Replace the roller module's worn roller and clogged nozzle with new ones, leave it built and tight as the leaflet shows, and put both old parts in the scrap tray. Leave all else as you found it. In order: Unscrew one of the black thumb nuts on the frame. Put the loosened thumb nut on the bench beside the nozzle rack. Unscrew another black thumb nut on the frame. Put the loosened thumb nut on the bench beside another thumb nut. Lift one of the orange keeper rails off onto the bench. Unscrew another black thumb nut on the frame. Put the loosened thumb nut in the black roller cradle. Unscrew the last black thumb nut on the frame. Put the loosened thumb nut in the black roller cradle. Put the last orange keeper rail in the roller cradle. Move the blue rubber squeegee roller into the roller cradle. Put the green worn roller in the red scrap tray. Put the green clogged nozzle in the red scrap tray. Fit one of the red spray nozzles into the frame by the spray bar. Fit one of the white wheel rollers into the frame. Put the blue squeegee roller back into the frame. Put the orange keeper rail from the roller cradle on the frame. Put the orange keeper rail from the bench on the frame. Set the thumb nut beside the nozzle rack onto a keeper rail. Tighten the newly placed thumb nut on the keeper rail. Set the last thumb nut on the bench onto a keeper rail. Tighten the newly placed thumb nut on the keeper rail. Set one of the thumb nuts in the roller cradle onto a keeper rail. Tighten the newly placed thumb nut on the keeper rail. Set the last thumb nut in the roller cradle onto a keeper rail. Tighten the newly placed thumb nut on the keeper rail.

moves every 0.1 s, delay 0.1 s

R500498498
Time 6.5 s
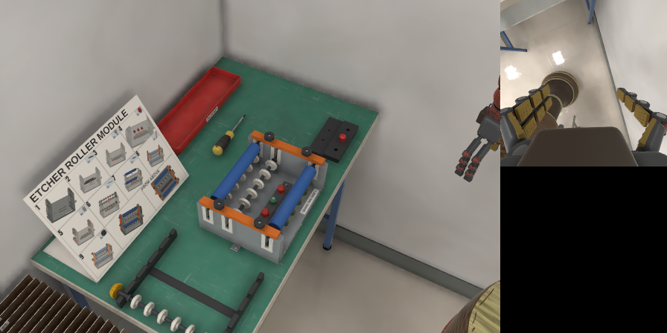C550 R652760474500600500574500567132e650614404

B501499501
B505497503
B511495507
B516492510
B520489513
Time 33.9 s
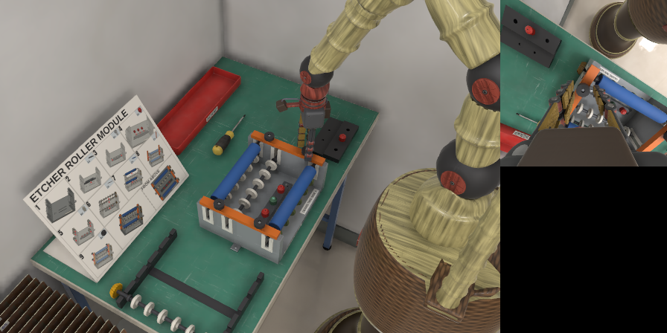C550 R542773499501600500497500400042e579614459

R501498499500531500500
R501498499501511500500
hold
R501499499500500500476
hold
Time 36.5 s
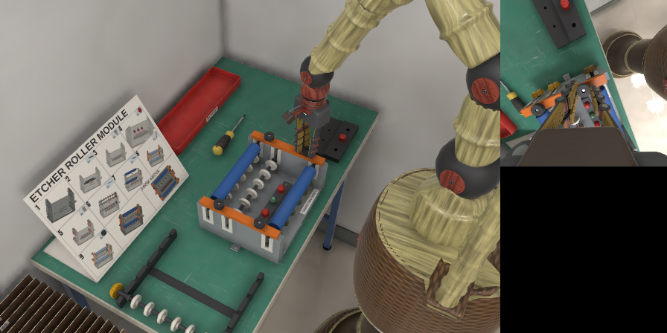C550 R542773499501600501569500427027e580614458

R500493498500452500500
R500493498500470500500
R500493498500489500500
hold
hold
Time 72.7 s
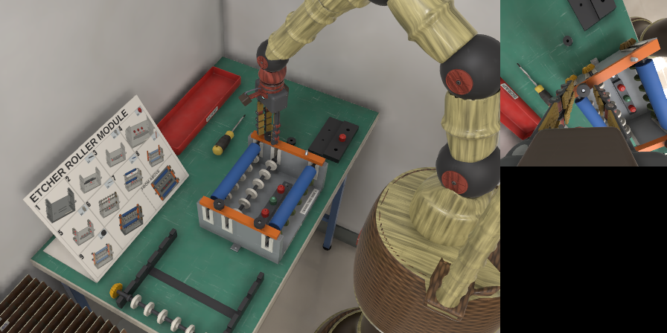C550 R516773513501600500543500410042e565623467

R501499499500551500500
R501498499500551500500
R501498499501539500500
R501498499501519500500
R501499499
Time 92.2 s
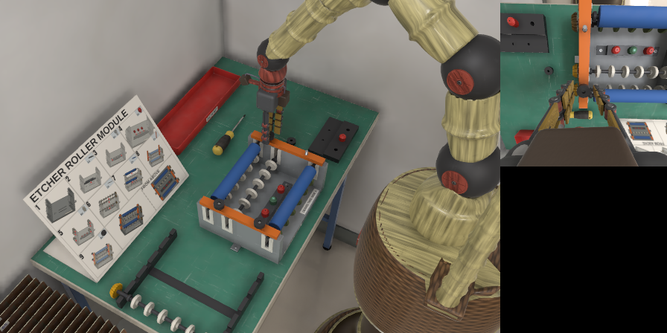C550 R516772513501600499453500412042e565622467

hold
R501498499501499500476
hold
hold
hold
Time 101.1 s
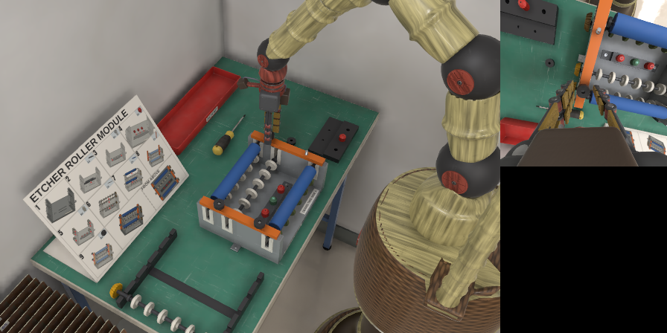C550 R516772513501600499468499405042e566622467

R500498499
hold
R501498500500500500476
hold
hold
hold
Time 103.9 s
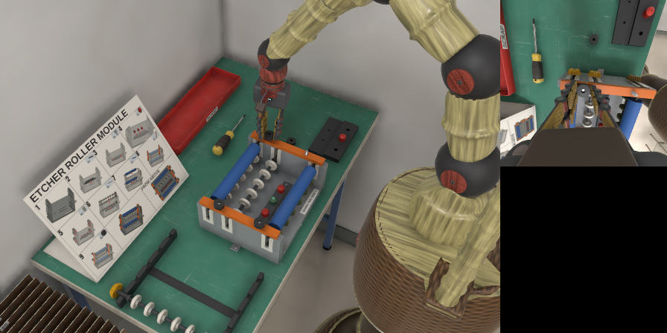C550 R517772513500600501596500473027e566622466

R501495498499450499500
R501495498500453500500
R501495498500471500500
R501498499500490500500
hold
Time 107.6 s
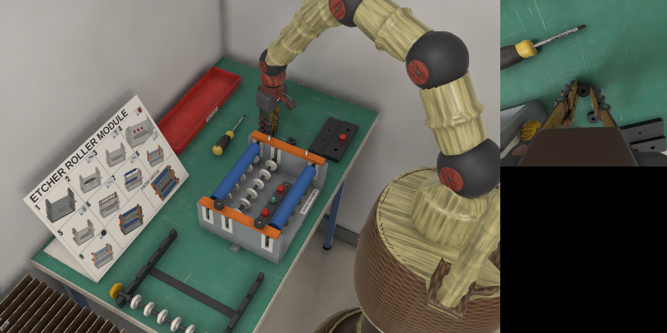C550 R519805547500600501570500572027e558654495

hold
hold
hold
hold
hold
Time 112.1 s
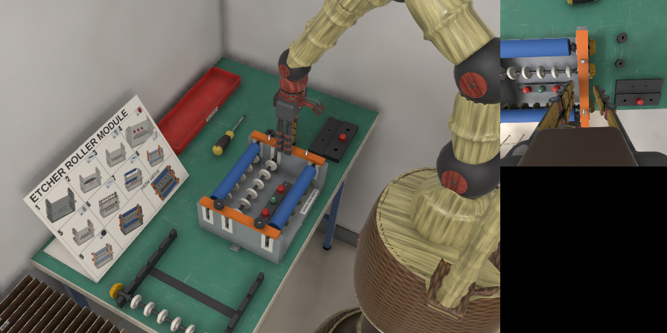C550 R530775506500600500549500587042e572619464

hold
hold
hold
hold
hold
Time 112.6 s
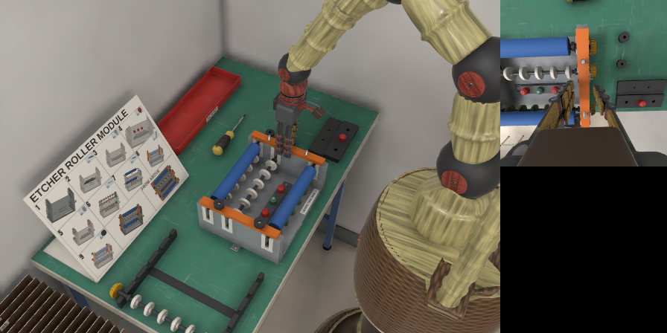C550 R530777506499600500549500587042e571620465

R500499500
R500499501
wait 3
R501498499500500500469
hold
hold
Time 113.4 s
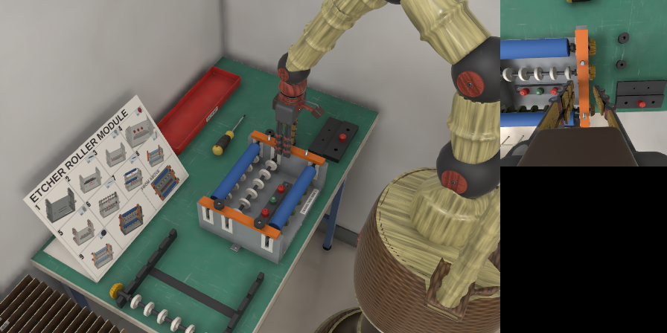C550 R529777506499600500549500587042e570621465

hold
R501499499
hold
hold
hold
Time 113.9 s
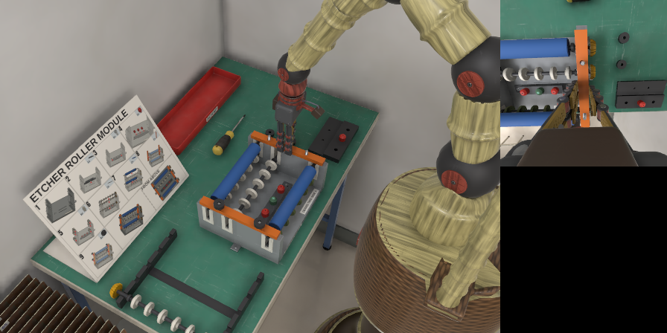C550 R529777506499600500549500587022e570621465

hold
hold
hold
hold
hold
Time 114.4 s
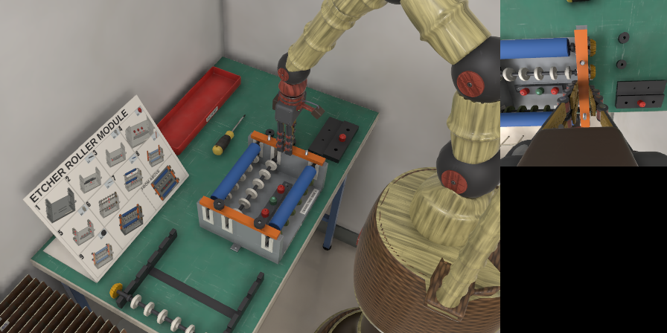C550 R529777506499600500549500587021e570621465

R500496499500501500500
R500493499
R501489500
R501486500
R501485499
R501485499
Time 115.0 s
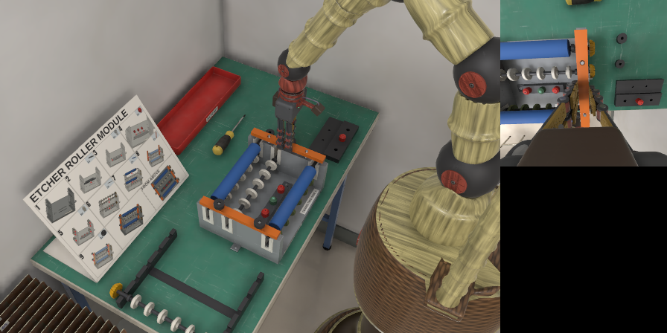C550 R529773506499600500549500587021e572618463

R501485500
R501486500
R501491500
hold
hold
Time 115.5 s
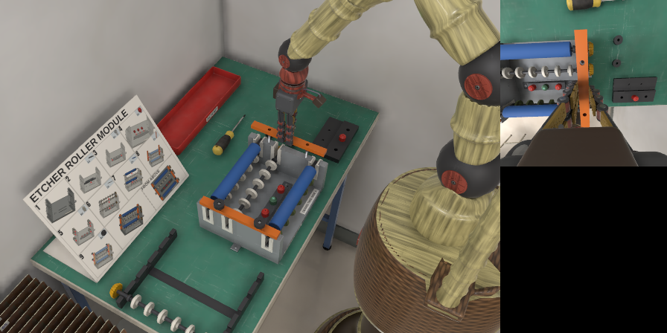C550 R529767506499600500549500587021e575615461

R501498499
hold
hold
R502498498
hold
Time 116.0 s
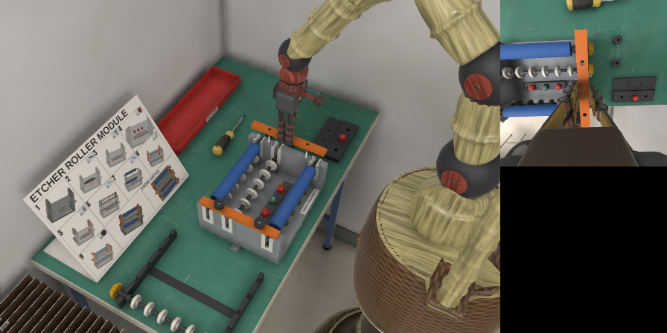C550 R529767506499600500549500587021e575615461

R501498499
hold
hold
R503499514
R505499529
R505500536
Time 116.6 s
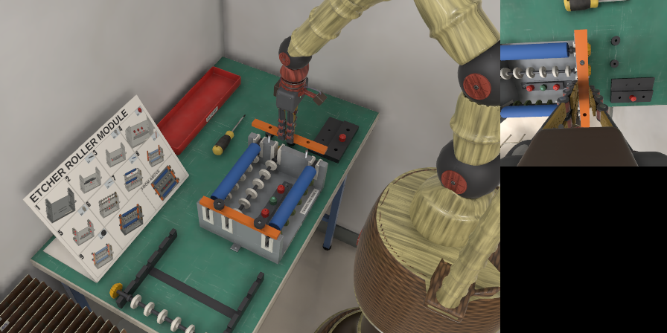C550 R530767510500600500549500587021e575615462

R505500535
R505500534
R504499533
R504500533
R504501533
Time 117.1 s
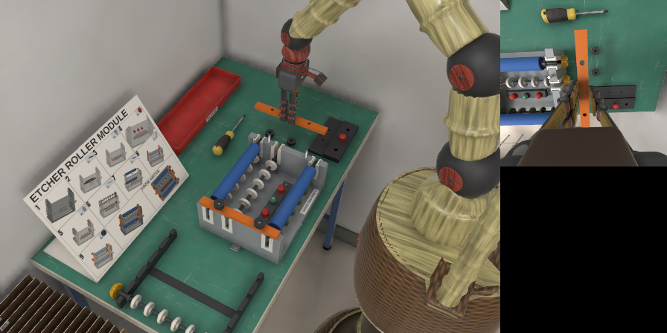C550 R532767530499600499549501587021e575620472

R503505533
R502511532
R502514532
R502514532
R502514532
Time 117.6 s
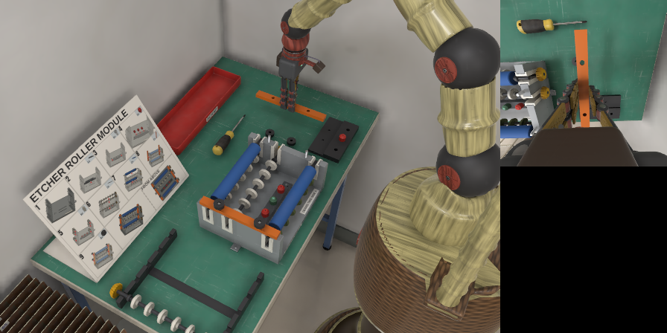C550 R533773548500600499549501587021e573629485

R501514532
R501514532
R501514532
R501514531
R501515529
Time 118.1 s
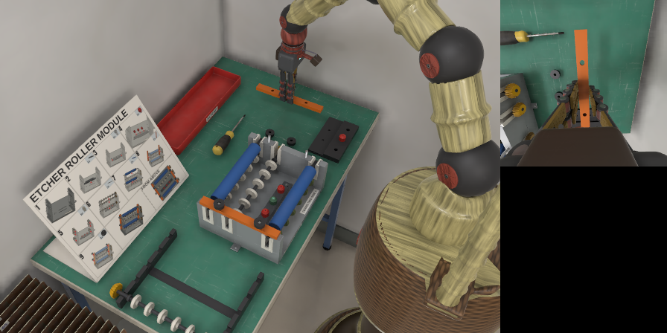C550 R534782567500600499549501587021e572642497

R500522517
R500531504
R500535498
R501534497
R501524498
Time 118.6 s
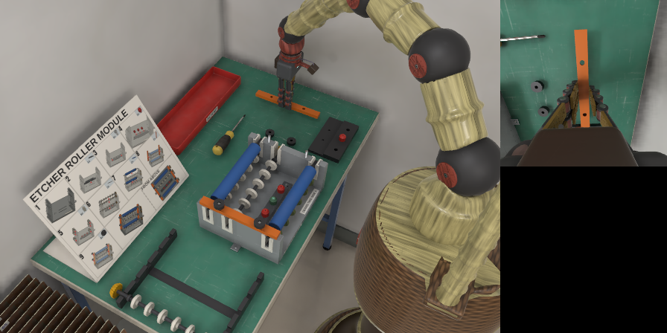C550 R534796574500600500549501587021e569655505

R501512499
R501505499
R501506498
hold
hold
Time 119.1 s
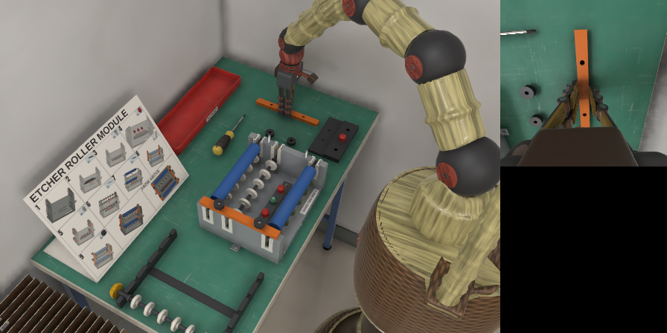C550 R534806573499600500549500587021e569661508

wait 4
R500499498
hold
hold
R500499498500500500523
R500498498
hold
hold
hold
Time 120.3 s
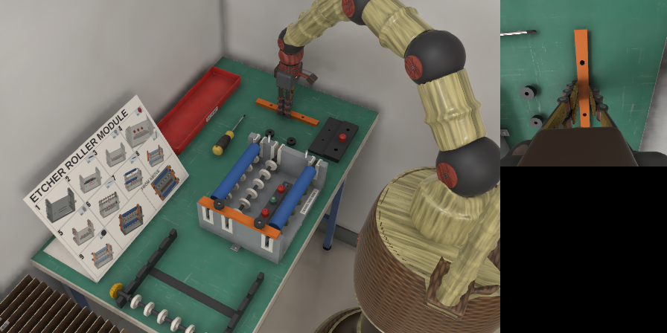C550 R534806573499600500549500587021e568662508

hold
hold
hold
hold
R501487499
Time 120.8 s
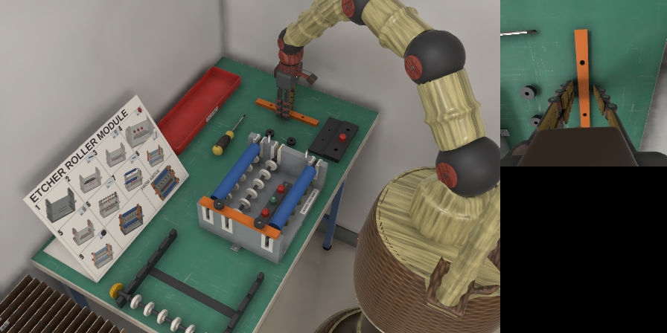C550 R534806573500600500549500587044e568662508

R501476499
R500470500
R500472497500501500500
R497473489500507500500
R494474479500513500500
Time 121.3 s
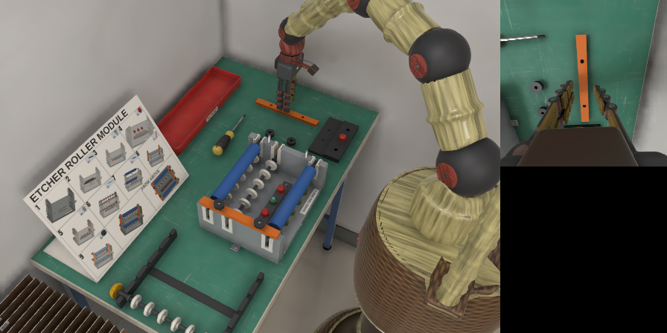C550 R534795573499600501550500587044e570654505

R492474475500515500500
R491474474500516500500
R491474474500516500500
R492475475499516500500
R492475475499516500500
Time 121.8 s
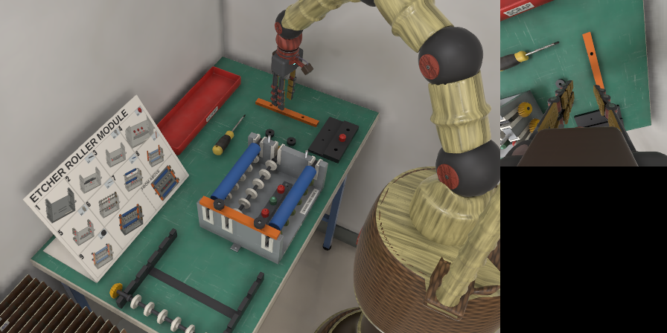C550 R530783562499600502570499572044e569641494

R492475475499516500500
R491474475499515500500
R492476474499515500500
R491483472499516500500
R490490471499516499500
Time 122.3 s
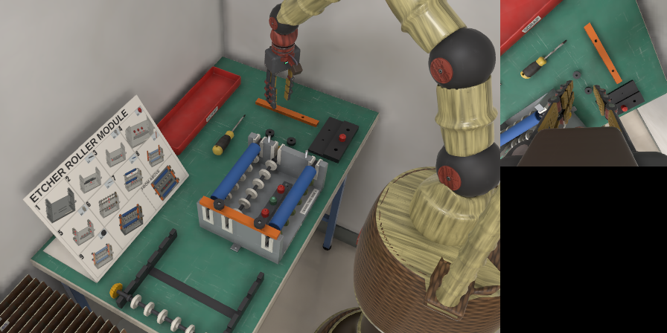C550 R525769548499600501589500546044e570629484

R489494470500516500500
R489494470500516500500
R490494469499516500500
R490494469499516500500
R490494469500516500500
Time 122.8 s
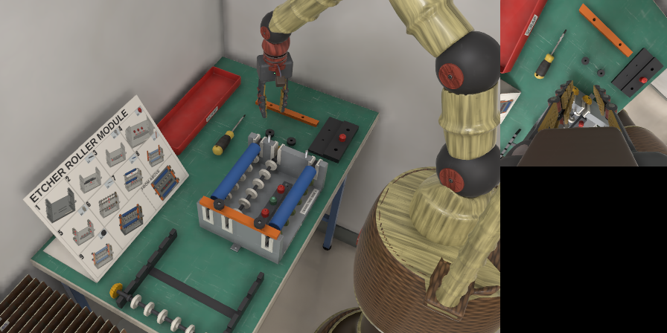C550 R519766532500600501599500516044e568624474

R490493470500515500500
R490494470499515501500
R489495470499516501500
R488496470500517500500
R486498468500518500500
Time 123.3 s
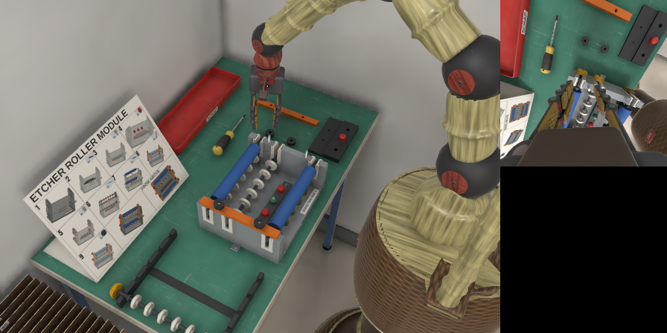C550 R512763516500600501599500486044e567620465

R486500467499518500500
R486500467499518500500
R486499468499518501500
R486499468500519501500
R486500468500519500500
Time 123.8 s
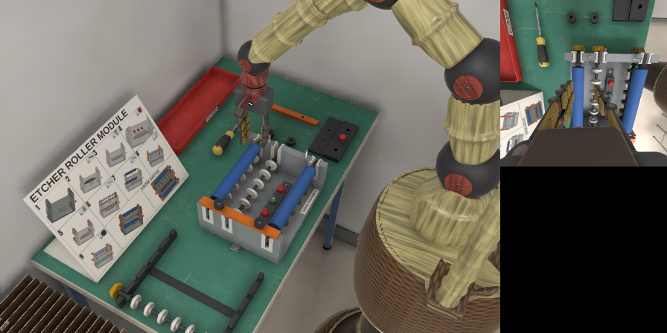C550 R504764498501600501589500454044e563618457

R486500468499518500500
R486500468499518501500
R486500469499518501500
R487500468499518501500
R487500468500519500500
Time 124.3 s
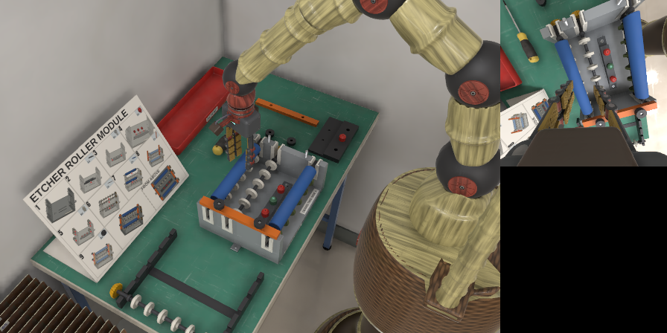C550 R497764482501600501570500428044e559618449

R487499468500519500500
R486499469499518501500
R487499469499518501500
R487500469499518500500
R487500469499518500500
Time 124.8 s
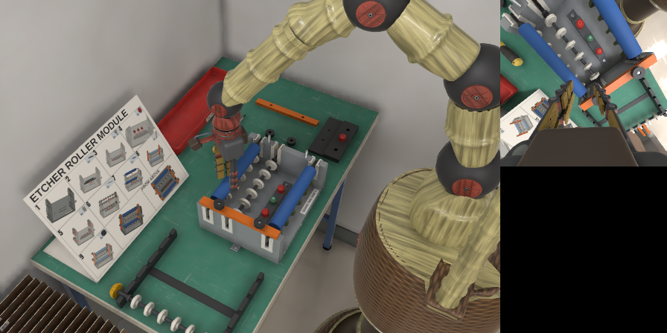C550 R488765463501600501537500407044e555618440

R488501472500518501500
R493506483500515501500
R498512494499511501500
R501516501499509501500
R502515502499508500500
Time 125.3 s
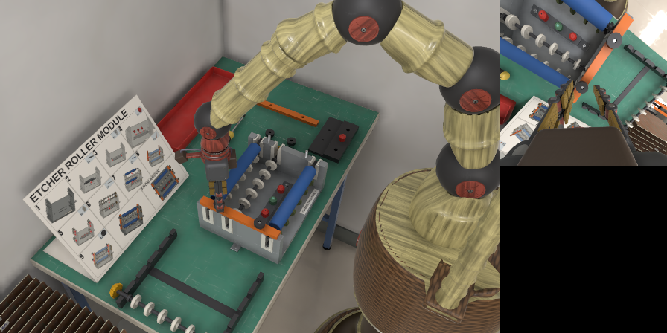C550 R482769451501600500509500400044e550621436

R502508501500505500500
hold
hold
hold
hold
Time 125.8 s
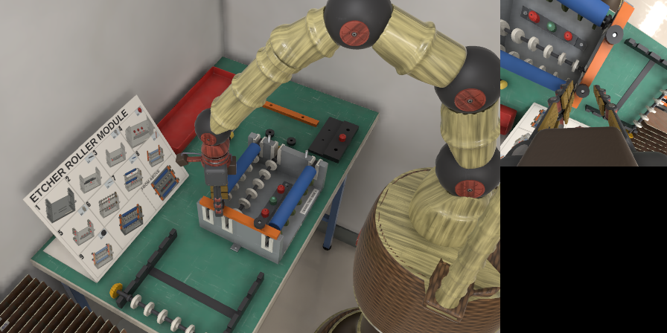C550 R482773452501600500501500400044e548623436

hold
R501499502
hold
R502498502
hold
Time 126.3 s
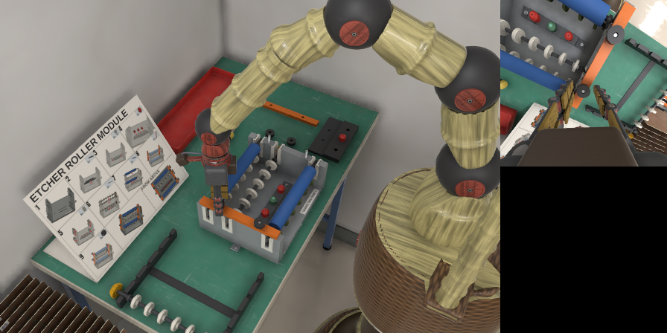C550 R482773452501600500501500400044e548623436

hold
hold
R501498500
R500498499500500500474
hold
hold
